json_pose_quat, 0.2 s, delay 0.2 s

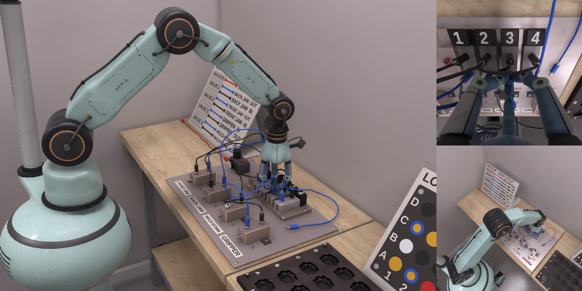R 506 -212 80, 0 0 -100, -64 -77 0, 6, tips 0 -9 147, 10 7 147, -11 6 146. Camera -279 -1015 755, 53 73 -44, 81 -59 -2
{"arm": {"position": [0.506, -0.212, 0.080], "rotation": [0.001, -0.941, 0.339, -0.001], "gripper": 0.006, "thumb": [0.000, -0.009, 0.147], "index": [0.010, 0.007, 0.147], "middle": [-0.011, 0.006, 0.146]}}

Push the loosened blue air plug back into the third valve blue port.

{"arm": {"position": [0.507, -0.212, 0.074], "rotation": [0.001, -0.941, 0.339, -0.002], "gripper": 0.018, "thumb": [0.000, 0.014, 0.132], "index": [-0.018, -0.011, 0.124], "middle": [0.017, -0.010, 0.125]}}
